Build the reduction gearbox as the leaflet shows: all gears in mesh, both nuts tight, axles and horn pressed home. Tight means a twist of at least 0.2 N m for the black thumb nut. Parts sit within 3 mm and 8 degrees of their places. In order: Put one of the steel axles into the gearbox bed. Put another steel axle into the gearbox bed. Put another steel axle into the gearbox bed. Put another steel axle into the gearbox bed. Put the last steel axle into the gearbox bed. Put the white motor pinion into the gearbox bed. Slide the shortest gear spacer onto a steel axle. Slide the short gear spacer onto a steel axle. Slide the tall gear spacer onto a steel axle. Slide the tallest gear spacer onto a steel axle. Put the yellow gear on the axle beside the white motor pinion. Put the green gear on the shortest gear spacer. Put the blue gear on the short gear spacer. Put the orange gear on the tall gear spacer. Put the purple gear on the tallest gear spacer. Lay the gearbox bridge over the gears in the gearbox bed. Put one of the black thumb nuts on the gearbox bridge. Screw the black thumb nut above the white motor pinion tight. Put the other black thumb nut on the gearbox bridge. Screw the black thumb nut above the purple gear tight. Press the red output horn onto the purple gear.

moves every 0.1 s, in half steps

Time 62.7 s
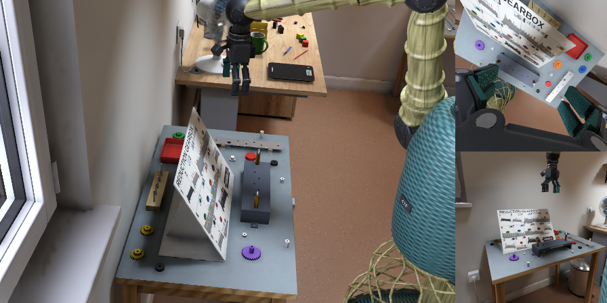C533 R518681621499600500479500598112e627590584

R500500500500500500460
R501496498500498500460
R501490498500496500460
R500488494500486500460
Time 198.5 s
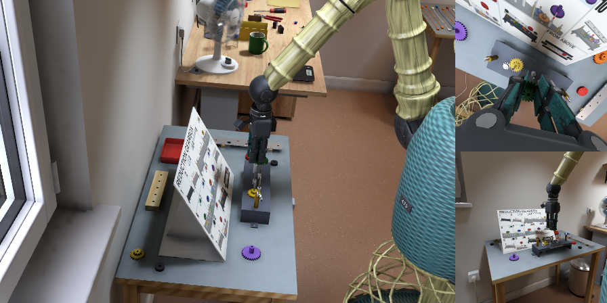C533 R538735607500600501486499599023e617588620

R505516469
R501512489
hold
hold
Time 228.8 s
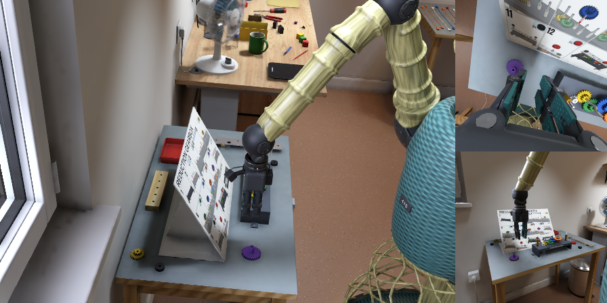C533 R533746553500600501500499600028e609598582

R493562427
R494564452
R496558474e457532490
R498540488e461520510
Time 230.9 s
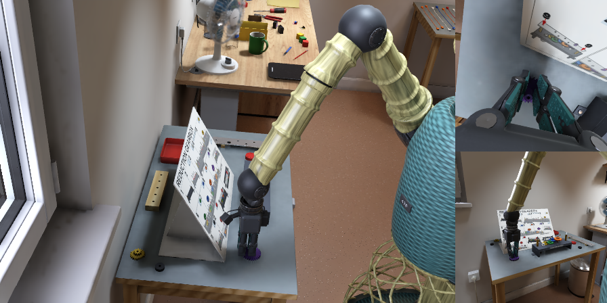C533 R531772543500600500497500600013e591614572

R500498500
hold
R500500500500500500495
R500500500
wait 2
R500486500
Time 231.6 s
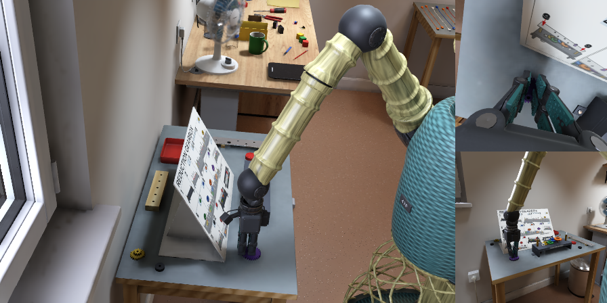C533 R531772543500600500497500600013e591614572

R501468502
R500440508
R501418516
R502408533500498500500
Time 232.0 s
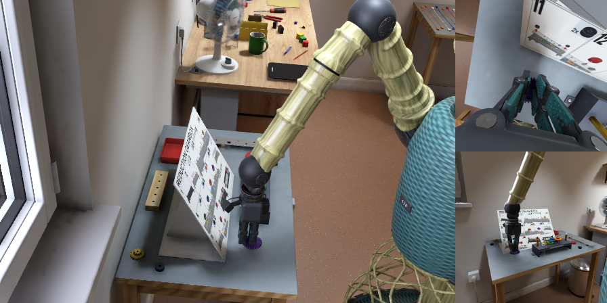C533 R531762544500600500497500600013e597607577

R503410551
R502420570500498500500
R504432582499496498500
R504446591501496498500
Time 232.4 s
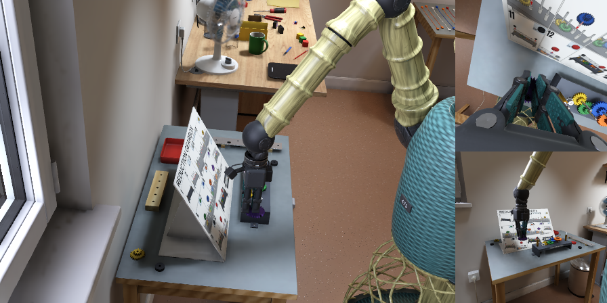C533 R532742559500600499495501600013e607596592

R504456597502496499500
R503466601502496499500
R504474605502496499500
R505484607502496499500
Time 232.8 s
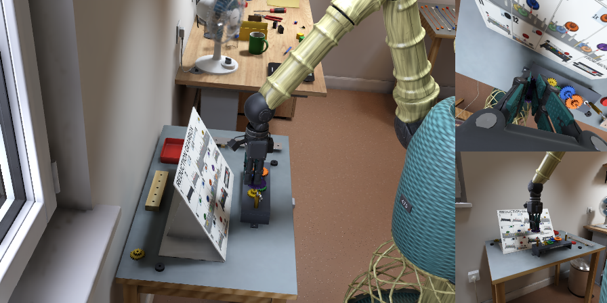C533 R534734581500600499491501600013e613590609

R505488607502496499500
R506494609502496499500
R503500608502496499500
R503508608502496499500
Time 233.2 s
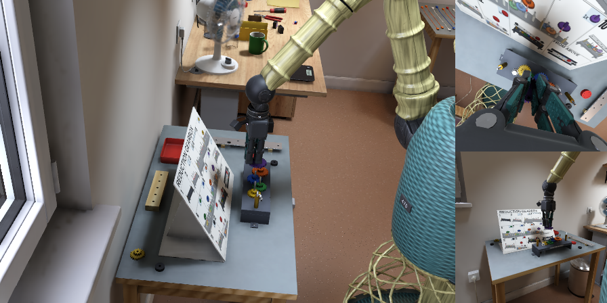C533 R535732605500600499488501599013e616588625

R504514605502496501500
R505522593502496501500
R504526574
R501522544502498499500
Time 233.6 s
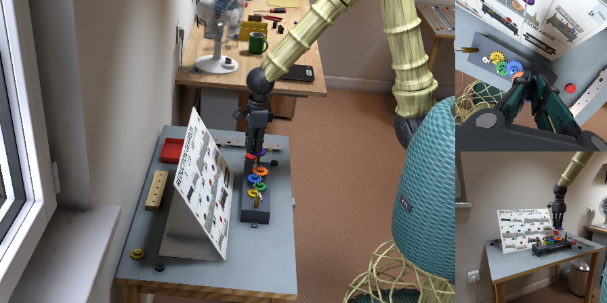C533 R536736623500600499486501599013e616589637

R501512516
hold
R500500500
hold
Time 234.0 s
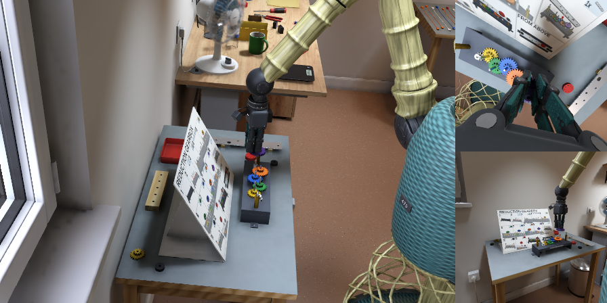C533 R536738627500600500485500599013e615590638

hold
R502508499
R502518499
R500524500
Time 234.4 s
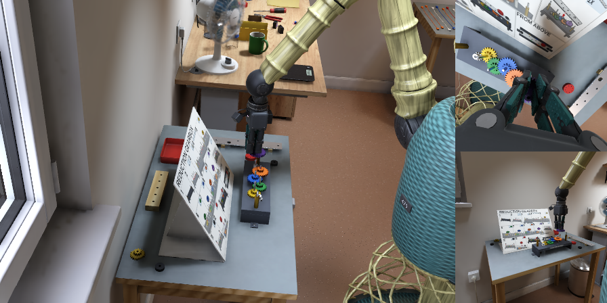C533 R537740627500600500485500599013e613591638

R500524500
R502518499
R502512499
R500510500500506500500
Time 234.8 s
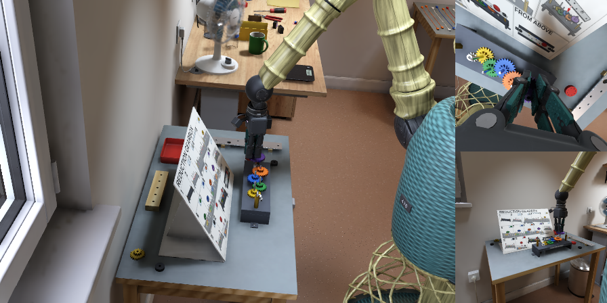C533 R537744627500600500485500599013e610592637

R500508500500514500500
R501506502500518500500
R501504502500518500500
R501504502500520500500
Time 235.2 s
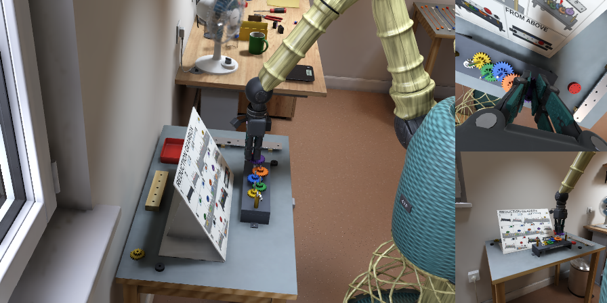C533 R536746628500600500497500600013e609592635

R501506502500518500500
R501504502500510500500
R500500500
hold
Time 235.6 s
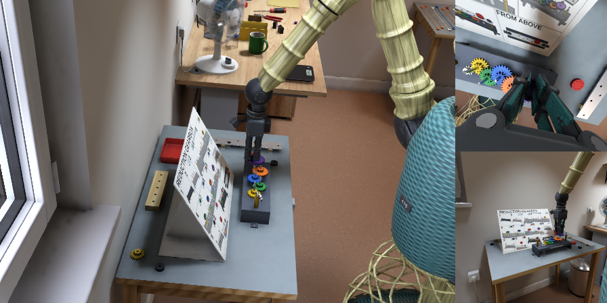C533 R536747628500600500506500600013e608593633

hold
R500506500
R500514500
R502516499
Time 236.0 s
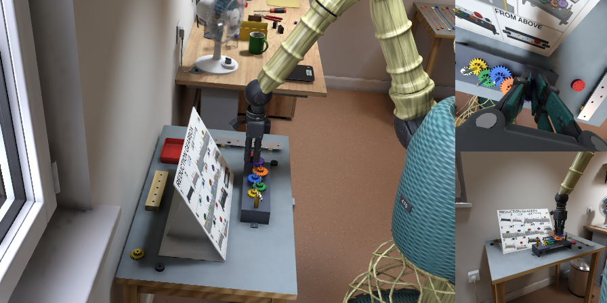C533 R536748628500600500506500600013e607593633

R502514499
R502510499
R500508500
hold
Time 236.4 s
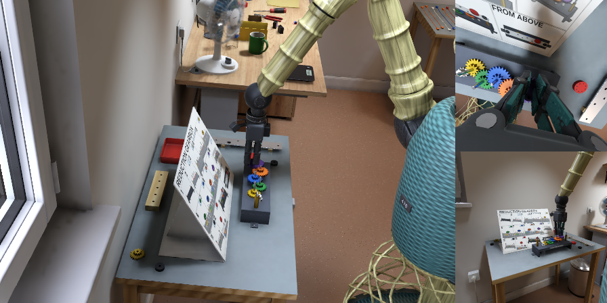C533 R536751628500600500505500600013e604594632

hold
hold
R502500499500500500510
R502500499500500500507
hold
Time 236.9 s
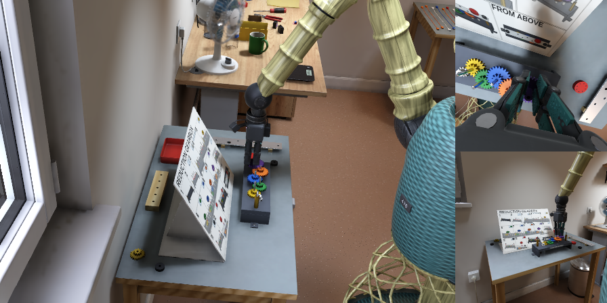C533 R537751628500600500506500600020e604594632

hold
hold
hold
R500486500
R500474500
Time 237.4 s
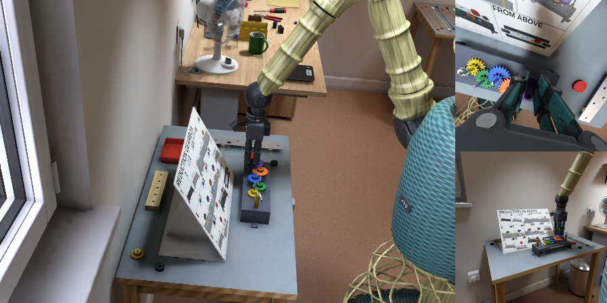C533 R536749628500600500505500600020e605594633

R501462502
R500458513500500500540e536486514
R498462542e533490534
R499474573e525496549
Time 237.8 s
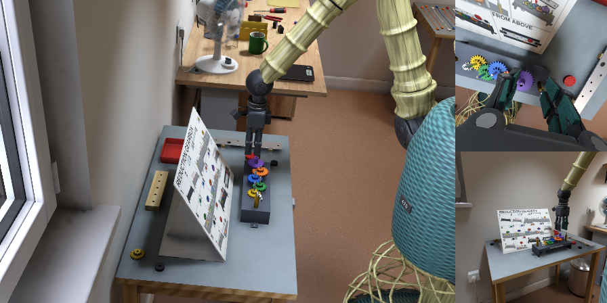C533 R537741635500600500506500600059e613591636

R497486595500502500500e516502560
R498498605e509508564
R497508607e502512562
R496516606e495518560
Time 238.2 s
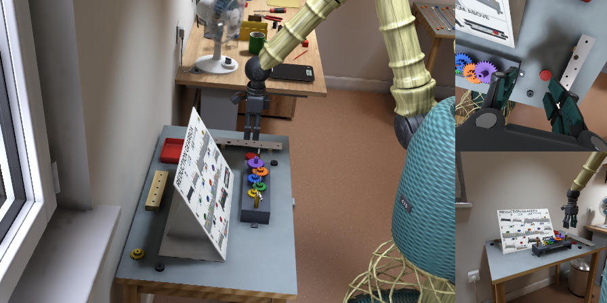C533 R536741658500600499506501600060e615593651

R498526603e489522560
R499536601
R499550594
R498562584
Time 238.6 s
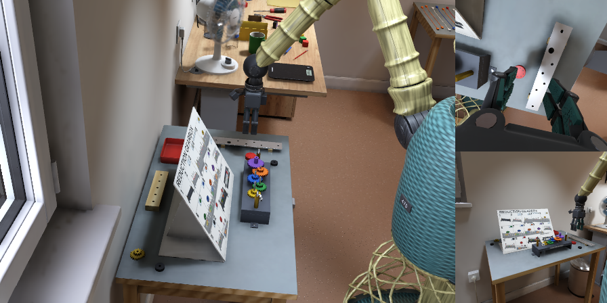C533 R536750679500600499506501600060e612599665

R498568561
R501568539
R499552519
R500532506
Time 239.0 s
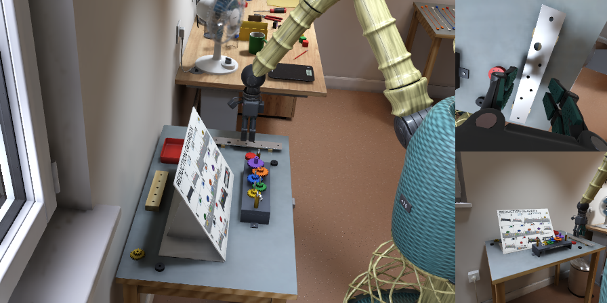C533 R536763687500600499506501600060e604607673

R502514499
R501504498
hold
hold
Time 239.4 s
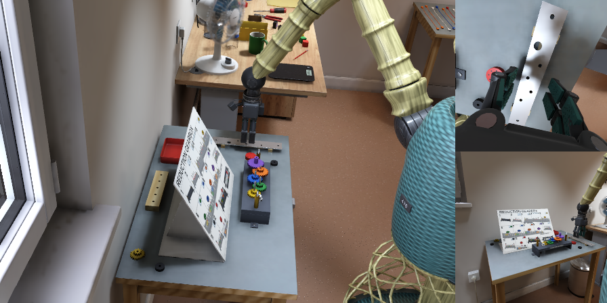C533 R536764687500600500506500600060e602608673

R500516500
R502532499
R500538500
R500532500
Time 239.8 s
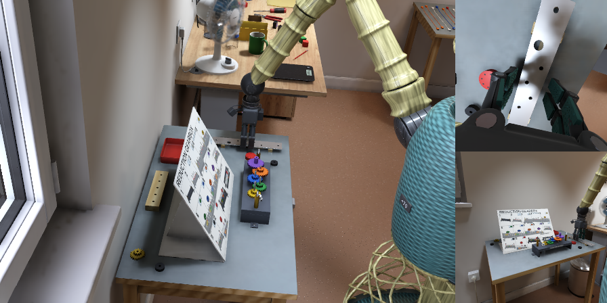C533 R536771687500600500506500600060e598611674

R501518498
hold
hold
R500498500500502500460
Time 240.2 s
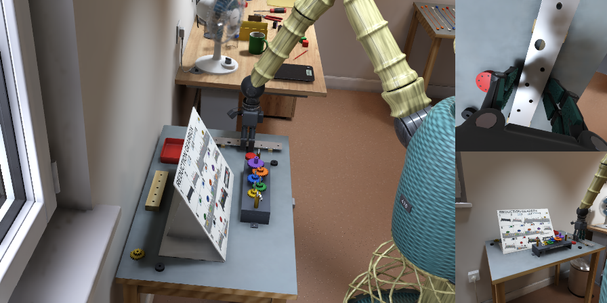C533 R536773687500600500506500600060e596612674

R500498500500502500460
R500500500500500500460
R500500500500500500490
R499500498501500502490
R501500498501500502490
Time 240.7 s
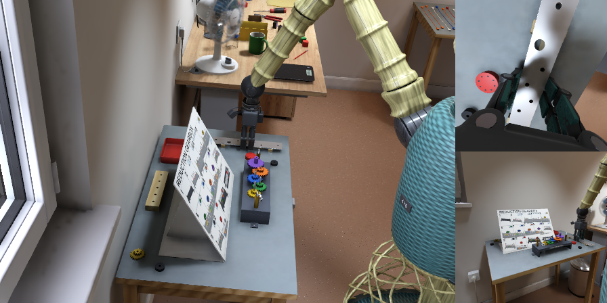C533 R536773687500600500507500600043e596612674

R502500499500500500500
R500500500
hold
hold
hold
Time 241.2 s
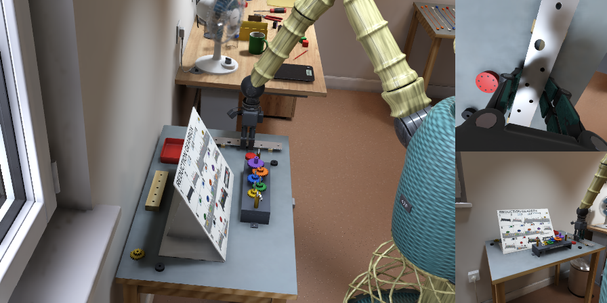C533 R536773687500600500507500600043e596612674

R500486500
R501468498
R502442491500504500500
R505420482500508500500e551456474
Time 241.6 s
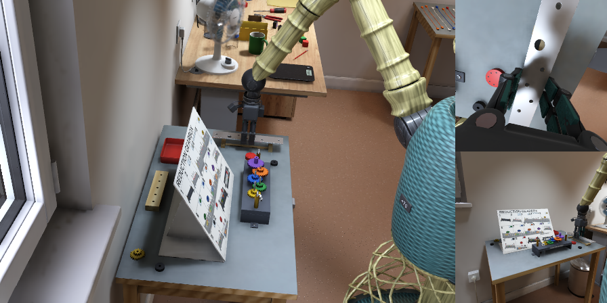C533 R536764686500600500509500600043e601608672

R507412462502518499500e553448453
R512414442502530499500e546446430
R514426423499540498500e536448410
R517440411499546498500e528454400
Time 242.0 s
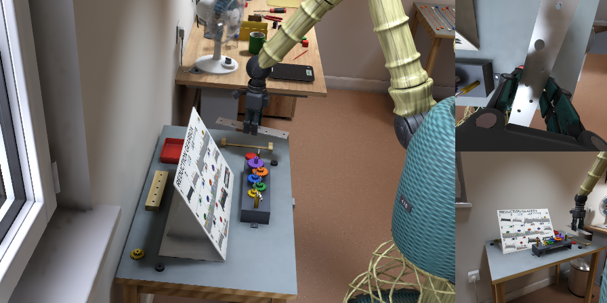C533 R539746672500600500534500594043e611596657

R521454404499550498500e524462391
R522464399500554500500
R521472397500554500500
R521478396498554499500
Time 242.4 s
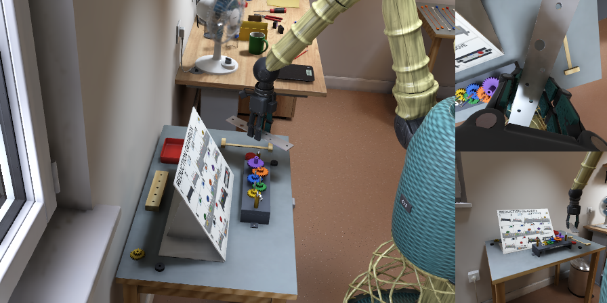C533 R543739650500600501568499573043e616589631

R522486393498556499500
R523490395498556501500
R522496393500556500500
R522500393499558498500
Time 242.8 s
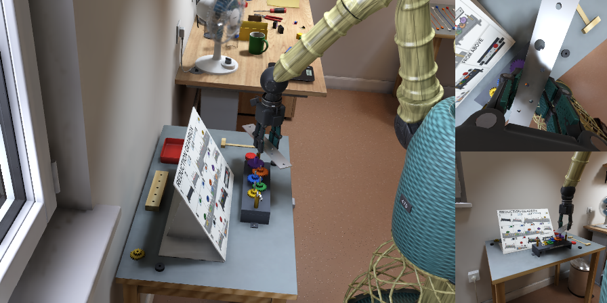C533 R548737627500600501593500538043e621588604

R522506393498558499500
R521512396498554501500
R519520411498546501500e517518424
R515524431498536499500e505510469
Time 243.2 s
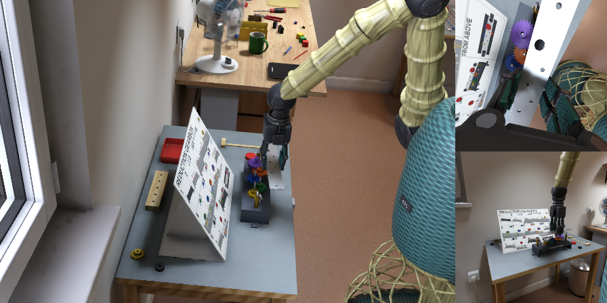C533 R552740606500600501600500501043e626592580

R507518462498522499500e495500506
R502510487e492494521
R501504496e493496519
Re498500507
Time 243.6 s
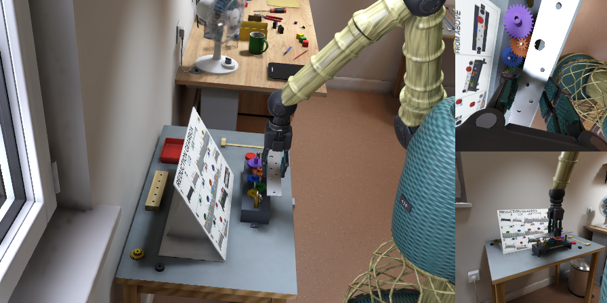C533 R552742603500600500600500494043e625592581

hold
hold
R484502511
R467504522500502500500
R458506527
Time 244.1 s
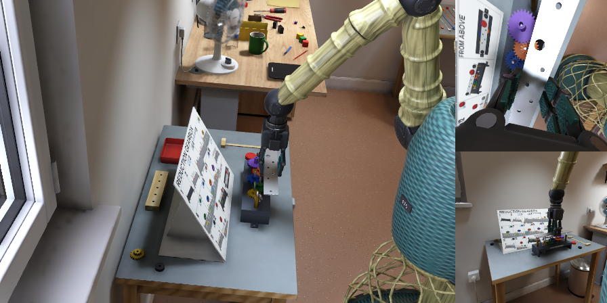C533 R549743605500600500600500494043e621592583

R462504526
R468502520
R477504515
R486510508
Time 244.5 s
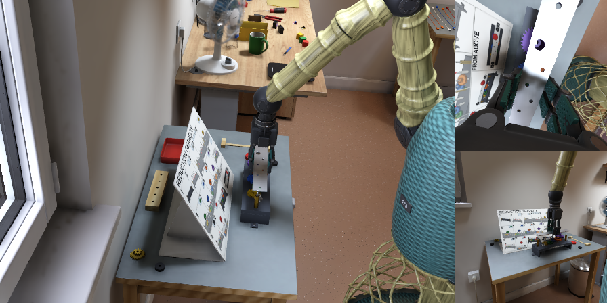C533 R542744609501600500600499493043e615594586

R497514503
R502514499
R502510499
R500508500
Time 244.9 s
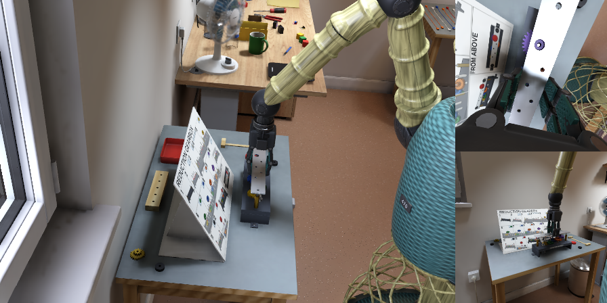C533 R541747610500600500600500493043e612595587

R500508500
hold
hold
hold
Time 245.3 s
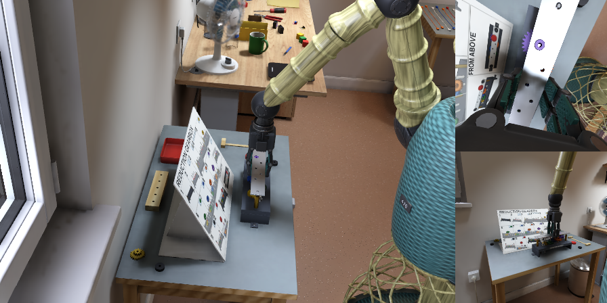C533 R541748610500600500600500493043e611596587

R502504499
R500510500
R500512500
R499512498
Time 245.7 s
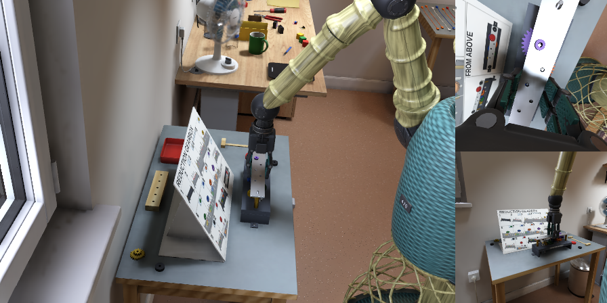C533 R541750610500600500600500493043e609596587

R501510498
R500508500
hold
hold
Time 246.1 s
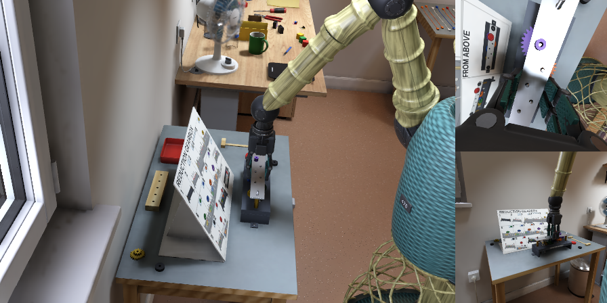C533 R541752610500600500600500493043e608597588

hold
R502500499500500500511
hold
hold
hold
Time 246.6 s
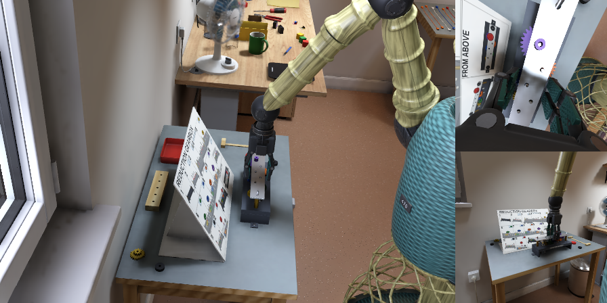C533 R541752610500600500600500493055e608597588

hold
hold
R499490498
R498478494
R496464480
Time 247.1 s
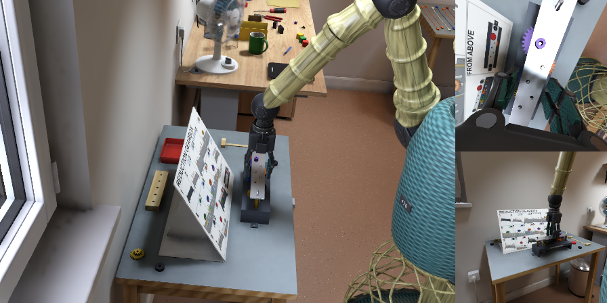C533 R541749609500600500600500493055e610596587

R491458463500500500485
R485462436502500499500e536498454
R480470412e526498469
R476482401502502499500e511496495
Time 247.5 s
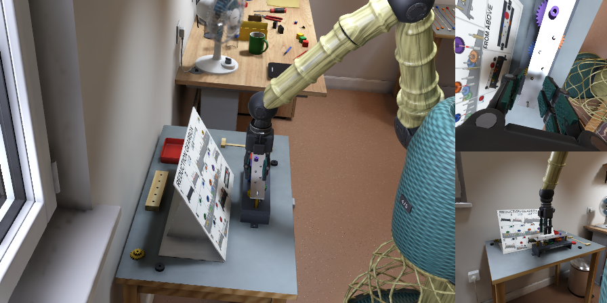C533 R537741593500600501600500493040e617595579

R476490399e498498507
R475496395502500499500e486502510
R474500393e476506511
R475504395501500502500e470512505
